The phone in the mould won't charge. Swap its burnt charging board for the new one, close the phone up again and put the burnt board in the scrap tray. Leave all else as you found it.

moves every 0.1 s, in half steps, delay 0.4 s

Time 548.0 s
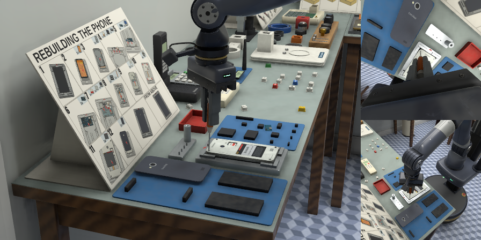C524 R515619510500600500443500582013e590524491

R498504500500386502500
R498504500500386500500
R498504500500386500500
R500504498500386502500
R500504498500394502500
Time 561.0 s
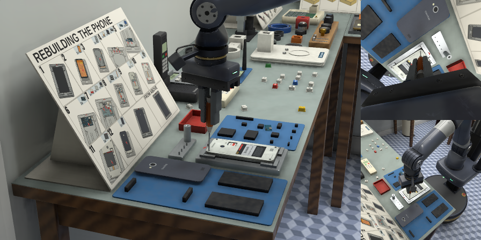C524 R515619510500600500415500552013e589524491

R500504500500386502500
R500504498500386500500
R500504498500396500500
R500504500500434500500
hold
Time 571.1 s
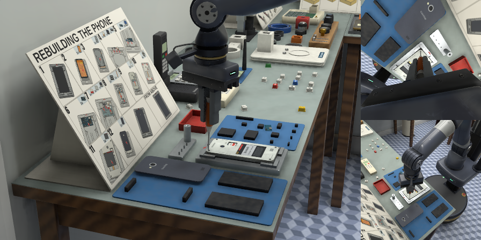C524 R515619510500600500420500561013e589525491

R500504500500388500500
R500504500500386500500
R502504500502394500500
R502498500502432500500
R502494502500482500500
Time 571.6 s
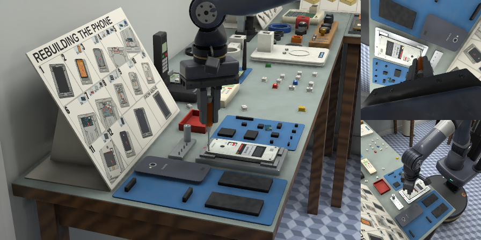C524 R514619510499600500408499462013e589525491

R502492502500538500500
R503492504500576500500
R502496502500558500500
R502498502500522500500
hold
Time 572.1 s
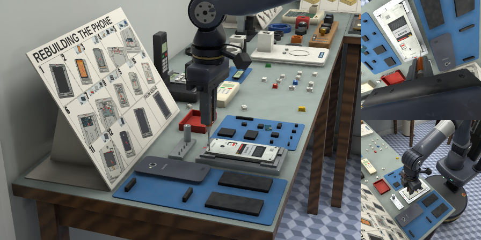C524 R514618510500600500453500412013e589525491

hold
R502480502
R499464506
R487462527500502500500
R477472549
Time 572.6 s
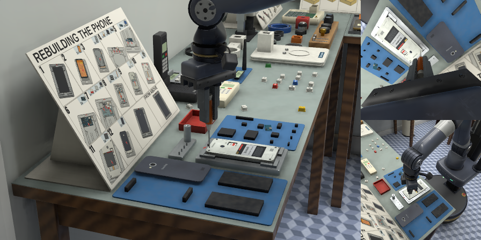C524 R514617510500600500424500435013e589525491

R470486563500502500500
R468494563500504500500
R470498557
R479500549500502502500
R486506533
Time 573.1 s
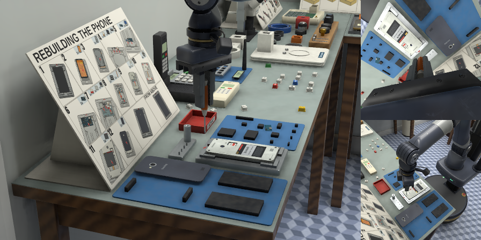C524 R511611516500600500424500435013e588525493

R494508520
R498504509
hold
hold
R500506498
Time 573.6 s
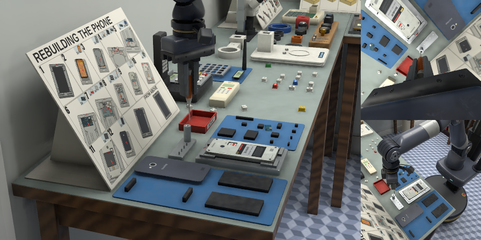C524 R504611530500600500422500437013e581532500

R499512496
R500510498
R502506500
R502514500
R502522498
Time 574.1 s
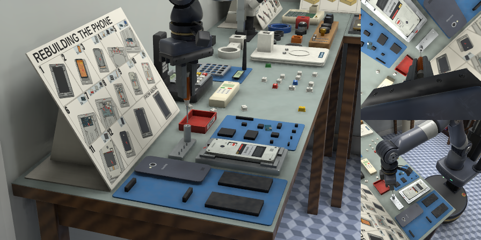C524 R503612531500600500422500437013e580533501

R500528500
R500532502
R502528502
R502520502500500500521
R502510502
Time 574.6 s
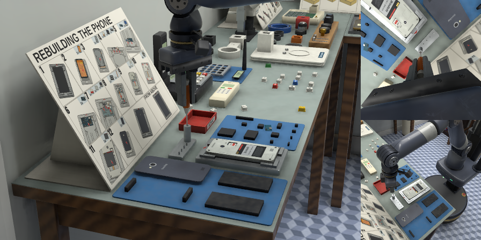C524 R503617531500600500422500437013e579534501

hold
R502498500
hold
hold
R515498483
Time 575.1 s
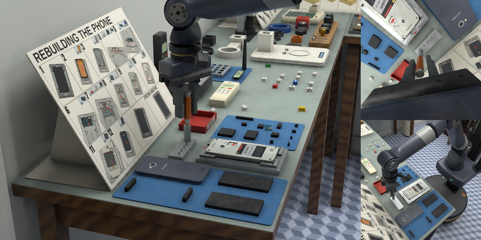C524 R503623531500600500422500437033e577536502

R530498468500502500500
R540498457500510500500
R542500455500520500506
R534502467500546500500
R527502480500570500507
R526504489500580500500
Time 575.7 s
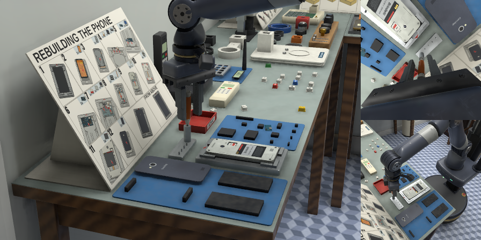C524 R506623527500600500422500438034e580533500

R526506489500584500505
R526506489500584500500
R524504489500584500506
R526504489500584500500
R526506489500584500505
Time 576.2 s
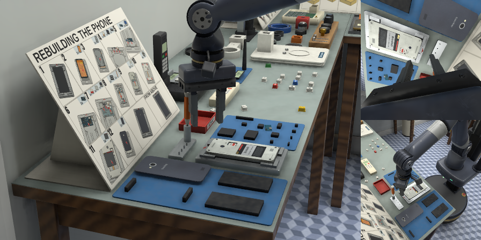C524 R515624520500600500402500481046e586527496

R526506489500584500500
R524504487498584500505
R524504487498582500500
R526506487500584500506
R526506489500584500500
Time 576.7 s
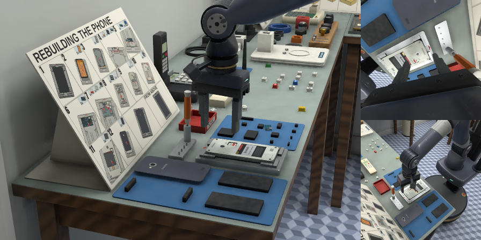C524 R521626516500600500417500556062e591524494

R524506489500584500505
R520508490500582500500
R518512490500578500500
R515518493500550500500
R511524496500522500500
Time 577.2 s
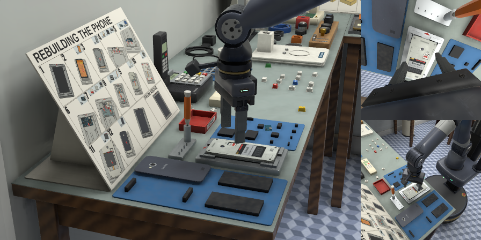C524 R528628513500600500482500598073e595521492

R505520497
R502510500
hold
hold
hold
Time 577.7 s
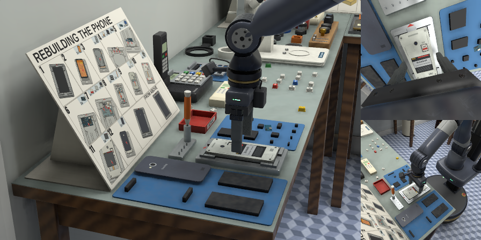C524 R532632511500600501536500593078e596521491

R502504500
R502508500
R502508500
R502504502
R502504502
hold
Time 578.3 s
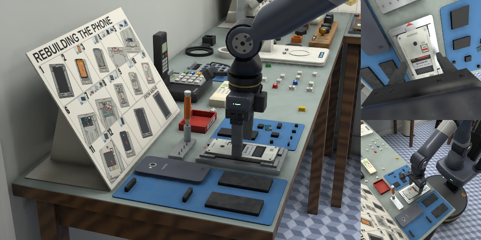C524 R532634511500600501536500593078e595521492

R500502500
R500500500498500500484
hold
R502498500500500500500
hold
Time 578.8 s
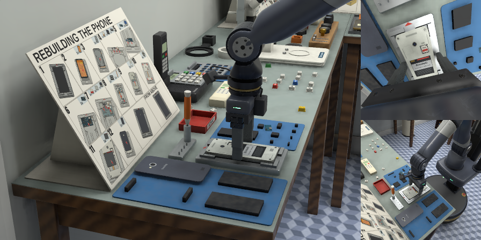C524 R532635511500600501536500593078e594522492

hold
R502498500500494500500
R502498500500488500490
R502496500
hold
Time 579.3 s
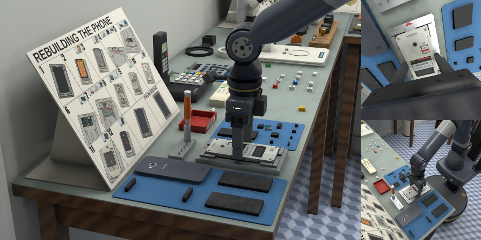C524 R532636511500600500536500593069e594522492

R502494500
hold
hold
hold
hold
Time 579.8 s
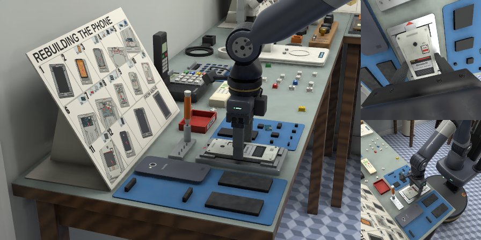C524 R532636510500600500534500594069e594522492

hold
hold
hold
hold
hold
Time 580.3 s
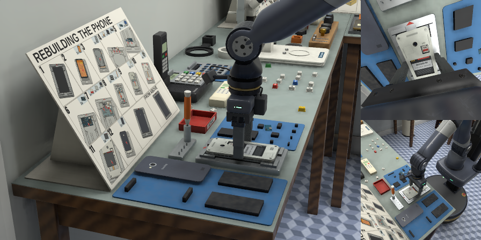C524 R532635510500600500533500594069e594522492

hold
hold
R500498500500496500500
R500498500500500500500
R500498500500502500500
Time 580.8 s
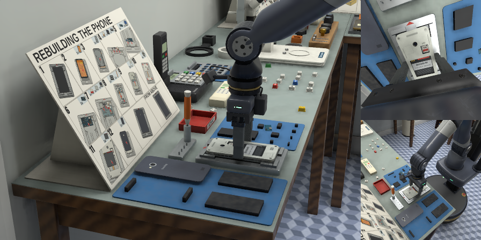C524 R532635510500600500533500594069e594522492

hold
R502498502500502502500
hold
R500496500500502500500
R500496500
